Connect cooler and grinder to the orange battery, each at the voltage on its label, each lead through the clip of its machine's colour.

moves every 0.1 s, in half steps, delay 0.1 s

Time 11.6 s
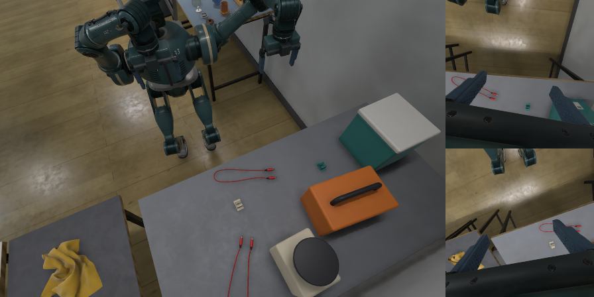C561 R440633385500600500596500527110e381613415 L539652418500600500596500527110e529624487

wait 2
R501500494497500500500
R500502487493502498500
R500502477488504497500
R501502469483506498500
R501502459479506496500
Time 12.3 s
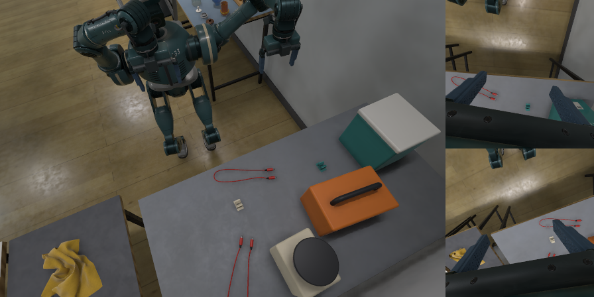C561 R440633381501600492597501525110e380613416 L539652418500600500596500527110e529624487

R502500450472504494500
R499496440467504493500
R498490433462504494500e478498494
R499486427458502492500e475498494
R497478421453500491500e470496498
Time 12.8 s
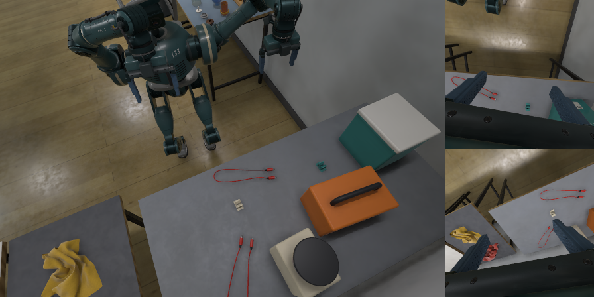C561 R440632365506592462598502521110e375612415 L539652418500600500596500527110e529624488

R496466420448498492500e469494499
R498456420444494493500e466494499
R502446425439488494500e464494500
R504436431436482497500e462496500
R510426441435476498500e460496501
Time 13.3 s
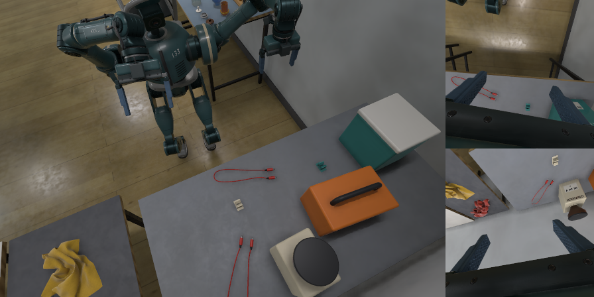C561 R440619344515562423596509526110e366611415 L539652418500600500596500527110e529624487

R517418456432472500500e457498501
R524414476431466503500
R532414495432460507500
R536416517430454511500
R538422539430450517500
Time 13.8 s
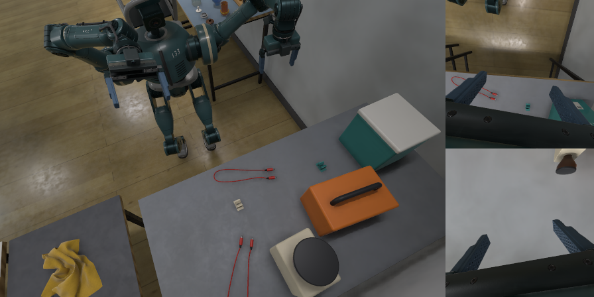C561 R447598340542509410583535543110e355611415 L539652418500600500596500527110e529624487

R536432558429446523500e442510497
R530446573427446527500e440514498
R518462585427446530500e438518495
R505480590428450534500e437524494
R491498589427454537500e435528492
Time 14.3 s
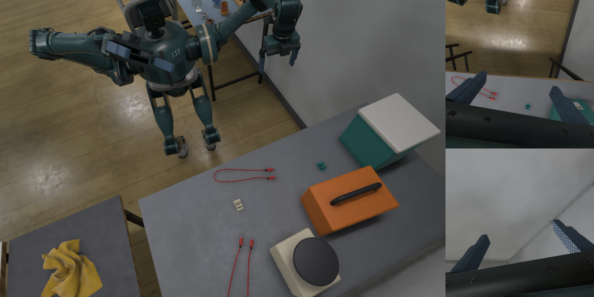C561 R453585359581477446547581536110e339615414 L539652418500600500596500527110e529624487

R477518584425458541500
R465540576426462542500
R452558565428466544500
R444576552430470547500e442540500
R437590539434474549500e444542500
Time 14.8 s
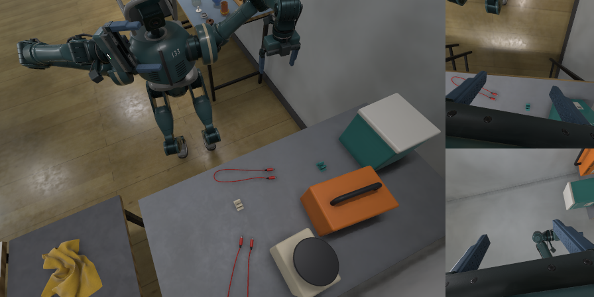C561 R443597379599493488505598483110e323624414 L539652418500600500596500527110e529624487

R427602524438476551500e448542502
R420608512441478551500e451542505
R413614499447482552500e454542506
R407612489452486553500e458540508
R403610480456490555500e462538510
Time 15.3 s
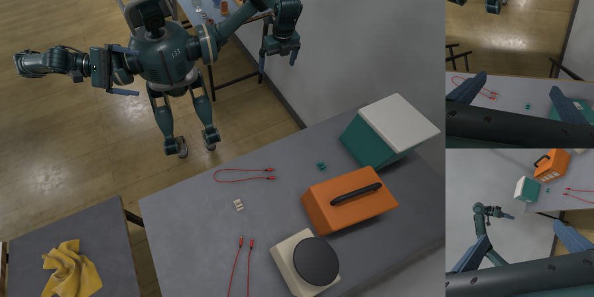C561 R419629381591541498468567433110e310635415 L539652418500600500596500527110e529624487

R399604475462492552500e465538510
R398594473467494552500e467536510
R397584472471496548500e471534512
R399576472477496546500e476532511
R402566475482498542500e479528512
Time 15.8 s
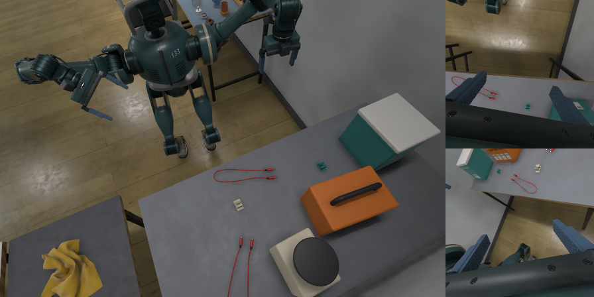C561 R394650375569572487452531418110e301645418 L539652418500600500596500527110e529624487

R409556478485502540500e480526510
R417548481487502535500
R425540485492502532500
R435532488495502527500
R445524492494504522500
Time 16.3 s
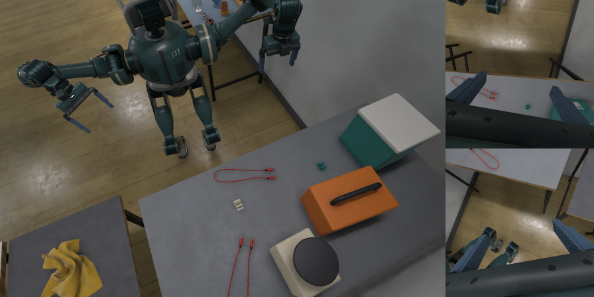C561 R373662370544587479445507417110e297651421 L539652418500600500596500527110e529624487

R458518495496504518500
R469512496497502512500
R482508496501500507500
R492504499500500503500
hold
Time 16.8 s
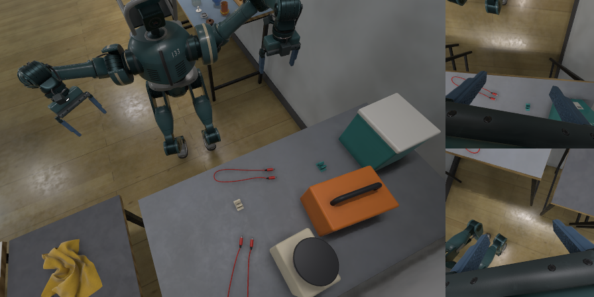C561 R366665369535591476443500418110e295653422 L539652418500600500596500527110e529624488

hold
hold
hold
L500502497
L501508492497498500500
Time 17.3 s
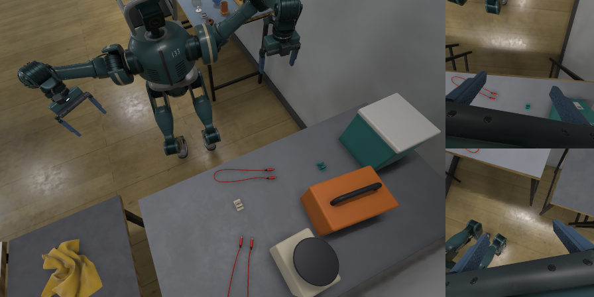C561 R366665369535590476443500418110e295653422 L539652418500600500596500527110e529624487

L502514486496494498500
L504520482493492498500
L501524476492490496500e512514499
L501530469489488496500e515518496
L500534462486486495500e515518496
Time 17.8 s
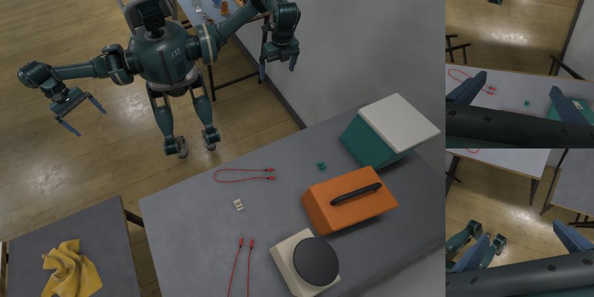C561 R366665369535590476443500418110e295653422 L540658412503600494594499535110e532627487

L499538457483486498500e514520499
L497542454479484499500e517524499
L493544449477482500500e517526499
L491546446473480501500e520528500
L486544443470482503500e521532501
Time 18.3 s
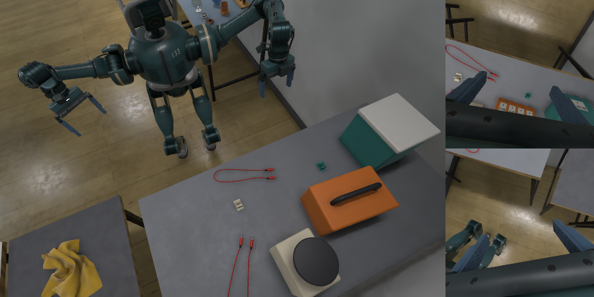C561 R366665369535591476443500418110e295653422 L538669399506597476587506548110e536633486

L480542439467482506500e521534501
L476536437463482508500e520536502
L473528437459484509500e521538507
L469518438455488510500e520540510
L468504439450494511500e520542512
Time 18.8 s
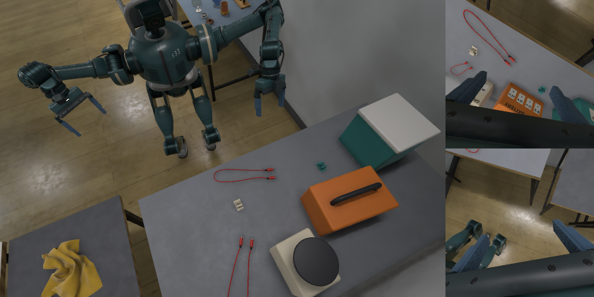C561 R366665369535591476443500418110e295653422 L532677383505584446578530555110e541642487

L469486441445500508500e518542516
L472464445440506501500e517542522
L474442454436514489500
L478426466436520479500
L480414478438524467500
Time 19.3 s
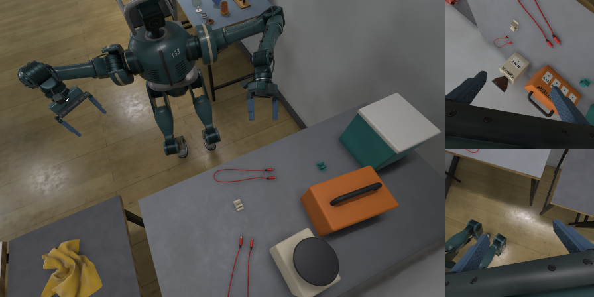C561 R366665369535590476443500418110e295653422 L525667370500545410583550525110e545651492

L479410489441526457500
L473410501443528450500
L465416514446528444500
L457422523448528439500
L446436532449528435500e503522520
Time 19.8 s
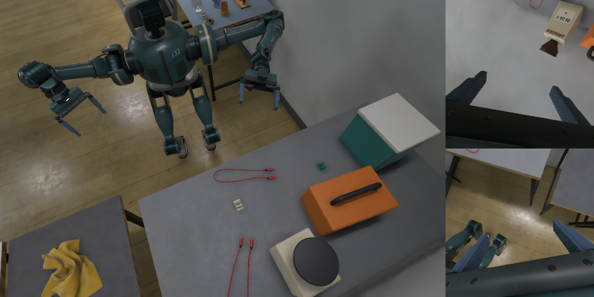C561 R366665369535590476443500418110e295653422 L516644372485498401598509485110e546659497

L436448542453528433500
L428466551457530432500
L426484555459530431500e502526519
L426502558462530428500e502530516
L432524559466528428500e502534516
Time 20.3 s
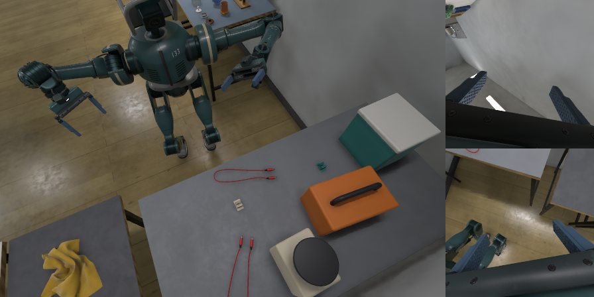C561 R366665369535591476443500418110e295653422 L496638387448481417571436470110e547665502

L434540559468526426500
L444556554472526425500
L454570551476524424500
L467582546479522425500
L481588540483518427500
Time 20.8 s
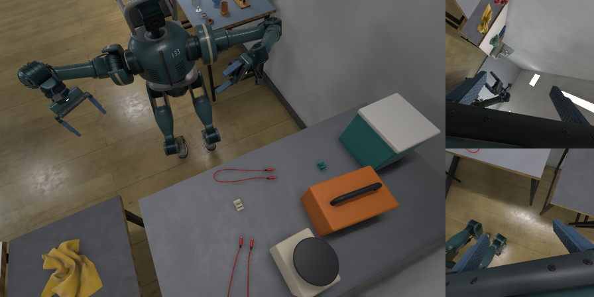C561 R366665369535590476443500418110e295653422 L485653399427504431514403479110e547672505

L496592534487516429500
L511594530490514429500
L524592524493510429500
L535586518495506432500
L545580515498504436500
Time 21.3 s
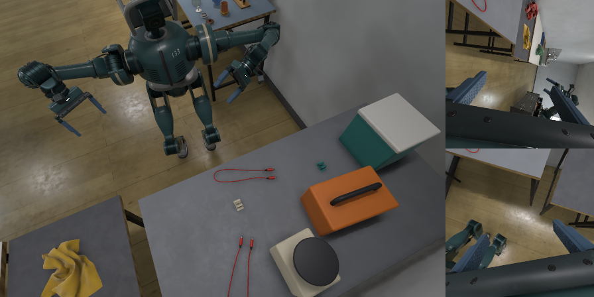C561 R366665369535590476443500418110e295653422 L488677407435543437452413490110e546679508

L554572514499502437500
L560564512500500442500
L563556509501498446500
L566548509503494449500
L566538509504492454500
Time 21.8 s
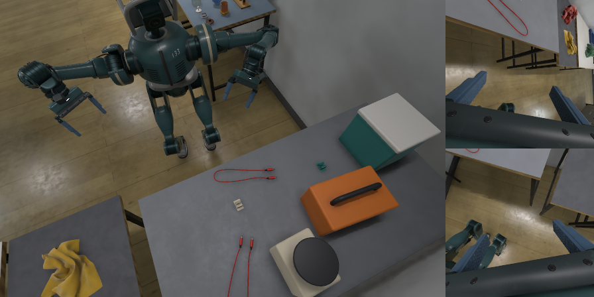C561 R366665369535590476443500418110e295653422 L506694410469571437413452489110e545683510

L564530511504492456500e497520500
L561524510505492461500
L557516511504490466500
L553512512504490469500
L547510511503490472500
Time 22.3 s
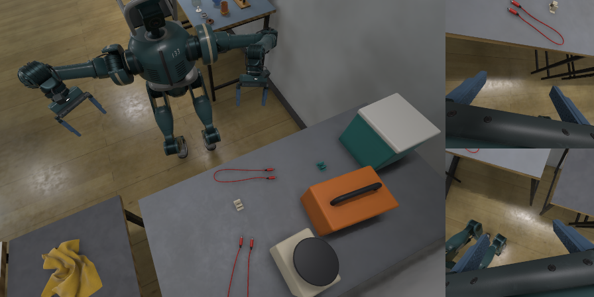C561 R366665369535590476443500418110e295653422 L520699412496578438404481481110e544688510

L540506509504492476500
L535504508502492480500e498510497
L529502508502494483500e498512497
L523500507501494489500
L517500505501496492500
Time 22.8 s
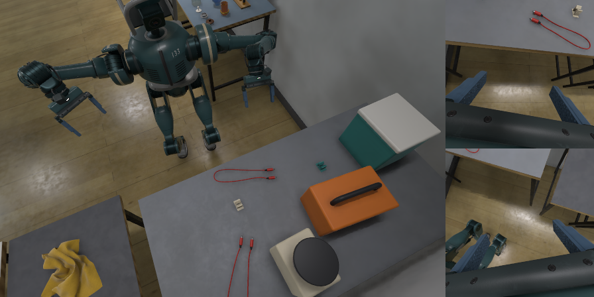C561 R366665369535590476443500418110e295653422 L529700414514579440403498475110e544690510

L510500503
hold
hold
L500500500
hold
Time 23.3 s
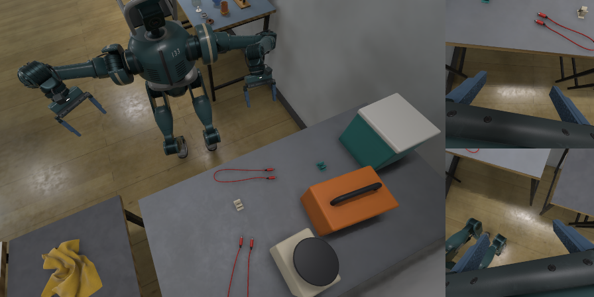C561 R366665369535590476443500418110e295653422 L530700415516578440403499474110e544690511

hold
B505502493
B515507480
L500502497502500499500 B527512462
B538516448
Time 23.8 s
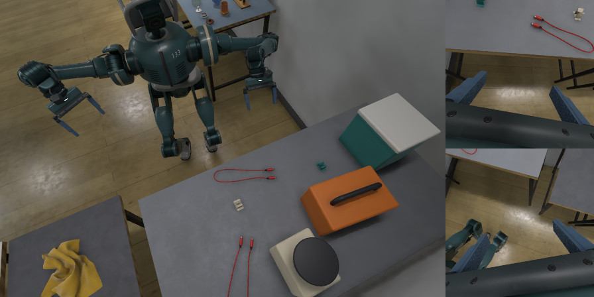C561 R363665368534590474439500421110e296653424 L530700404513578439402500479110e549690499

B546518437
B551520431
B551520430
B548519435
B541516444
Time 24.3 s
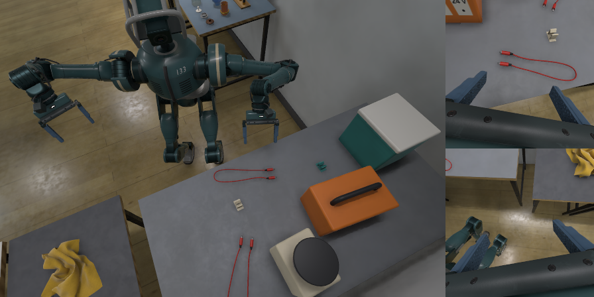C561 R352665360526590467422500438110e300653431 L522700355498579439400500503110e563690443

B531513456
B520508471
hold
hold
hold
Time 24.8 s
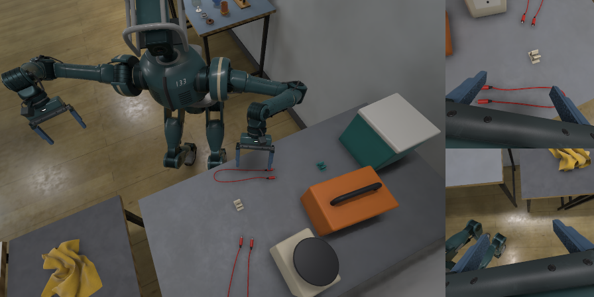C561 R347665358523590464416500445110e301653434 L516700338493579439401500512110e565690421

hold
hold
hold
L501500502500496500492
L505508503500480500500
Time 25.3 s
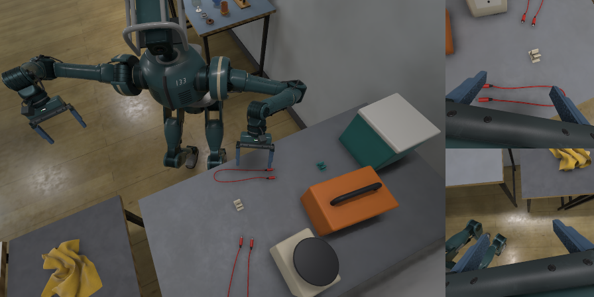C561 R347665358523590464416500445110e301653434 L516700338493579439401500511107e565690422

L511516507500460500481
L515524509500440500500
L519528511500430500487
L517526512500436500500
L515520509500450500494
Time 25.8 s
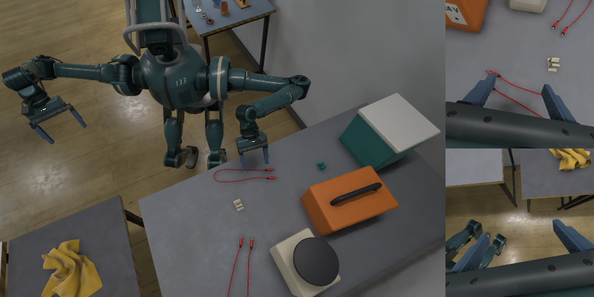C561 R347665358523591464416500445110e301653434 L520706341523579443407500463080e566675417

L513516507500458500500
L512516506500456500486
L516522508501442502500e470414445
L522528508501428502481e459418431
L523530510500422500500e452432426
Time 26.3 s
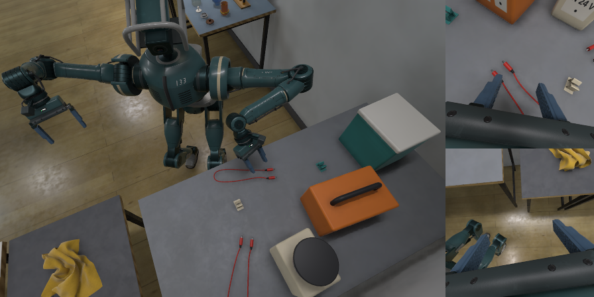C561 R347665358523591464416500445110e301653434 L524711343547579461436500423051e560654404

L520530512498420501481e449450428
L519532511498420501500e457474435
L519532511500422500487e463490443
L517526509500434500500e471492459
L515518509500452500500e475486474
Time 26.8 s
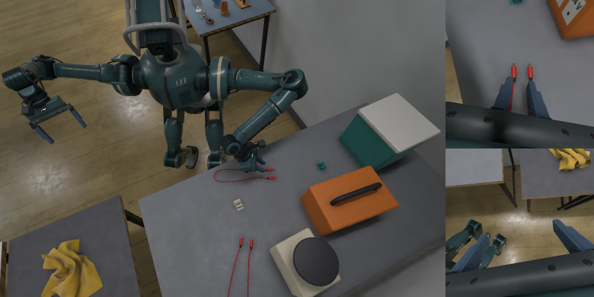C561 R347665358523591464416500445110e301653434 L529719345562579500500500400025e549646389

L508510507500474500500e485486487
hold
hold
hold
L511514501
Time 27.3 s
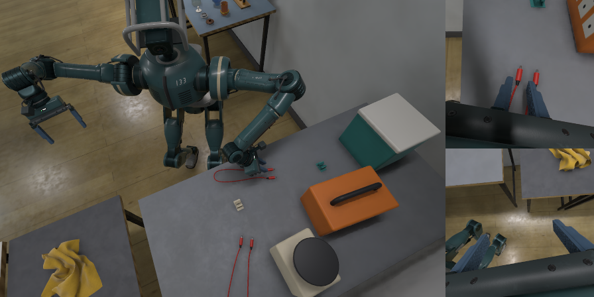C561 R347665358523590464416500445110e301653434 L530721346562579507511500401025e547644387

L524526504
L529532505
L524530504
L517526502498502501500
L511522501
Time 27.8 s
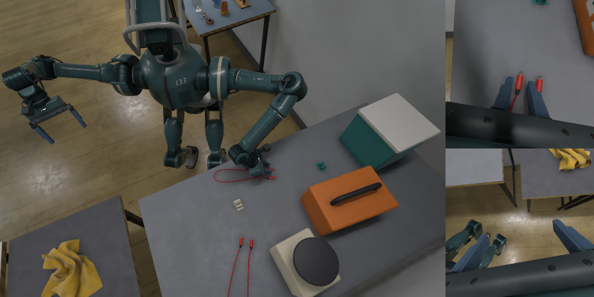C561 R347665358523590464416500445110e301653434 L536728347561579506511500401025e550648389

L506514501500500500500
L503508500
hold
hold
L500500500500500500475
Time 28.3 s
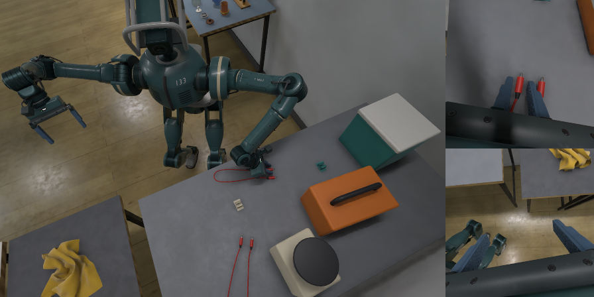C561 R347665358523590464416500445110e301653434 L536730347561579506511500401025e550649389

hold
hold
hold
hold
hold
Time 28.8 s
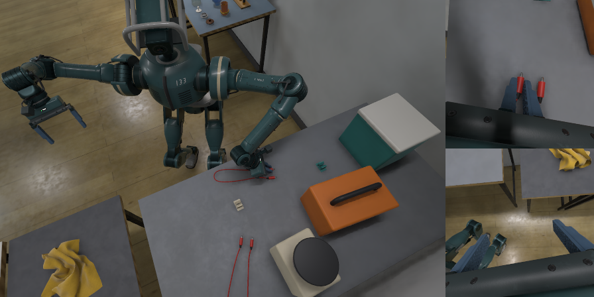C561 R347665358523590464416500445110e301653434 L536730347561579506511500401011e550649389

L502498499
L502486499
L500472497
L497466500
L497470500
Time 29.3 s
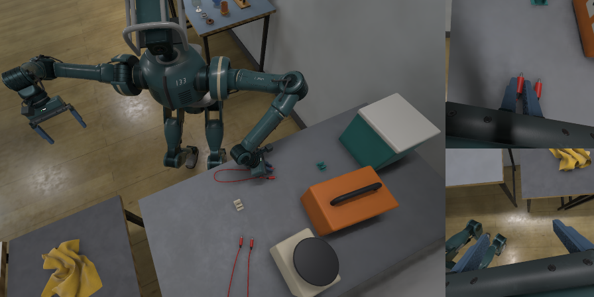C561 R347665358523590464416500445110e301653434 L536725347561579506511500401011e550647390

L498482501
hold
hold
hold
L523498494500496500500
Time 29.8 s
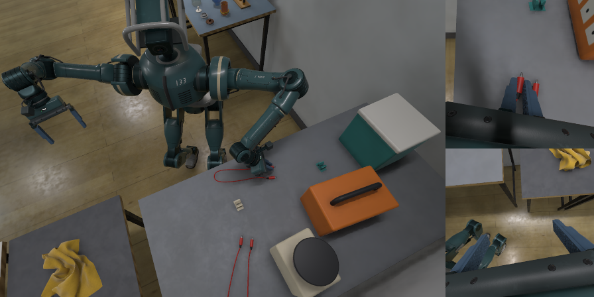C561 R347665358523590464416500445110e301653434 L536723347561579507511500401011e551647391

L550494489500490500500
L574494485500484500500
L590494482500480500500e523524526
L597494488500478500500
L596494493499480498500
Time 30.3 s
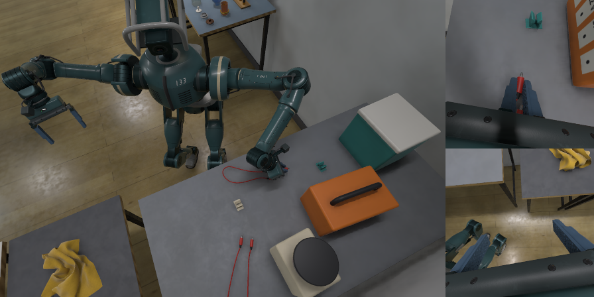C561 R347665358523590464416500445110e301653434 L558721343559579517527500404011e556651397

L594494497499480498500
L590494501499482498500
L576494504502484499500
L559496504502488499500
L532498503
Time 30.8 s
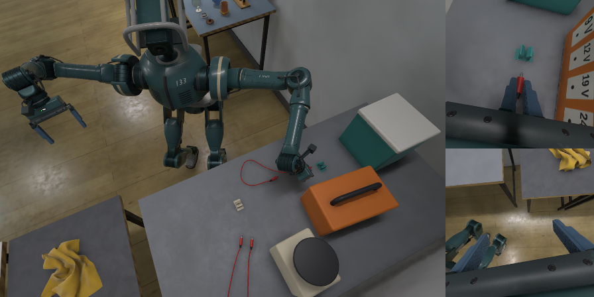C561 R347665358523590464416500445110e301653434 L577720343556579525540501408011e558654400

hold
hold
hold
hold
L521502507
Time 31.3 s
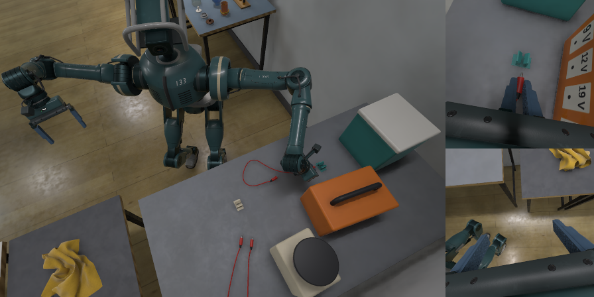C561 R347665358523590464416500445110e301653434 L578720344556579525540500408011e558654401

L540504515
L553506522e520532532
L554506524499500498500
L553506522
L550508522
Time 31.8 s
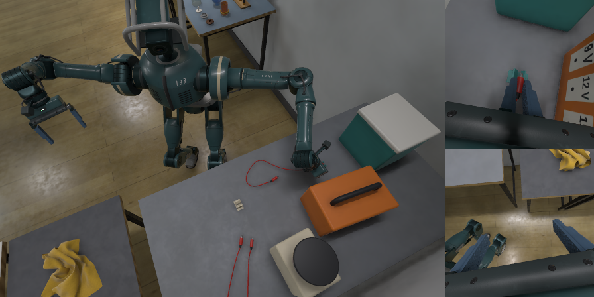C561 R347665358523590464416500445110e301653434 L590721349556579525540500408011e563661408

L547510521500500500500
L542516521
L531522517
L523526510
L519528508
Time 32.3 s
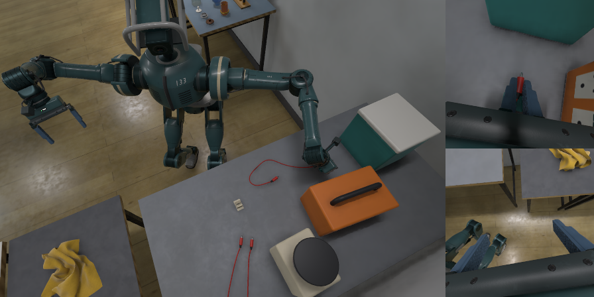C561 R347665358523590464416500445110e301653434 L600726353556579525540500409011e565669413

L524530511
L535524516
L538504519
L541500529500496500500
L538500539500492500500
